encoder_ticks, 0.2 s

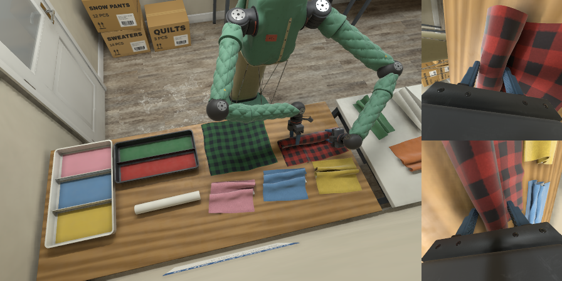R joints 82 27 -108 118 -144 80 13, 688 27 35, 58 1 -81, 81 0 58, 65. L joints 73 44 -89 92 105 -104 141, 699 246 37, -60 0 -80, 80 1 -60, 52. Torso joints 685. Base. Camera 1163 -615 1272, -42 9 -90, 20 98 1
2982,2353,817,3392,414,2957,2196,65,2873,2548,1037,3094,3239,868,3647,52,685,0,0,2048

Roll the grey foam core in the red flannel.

2982,2353,816,3391,414,2957,2196,62,2873,2549,1037,3095,3236,869,3648,46,685,0,0,2048
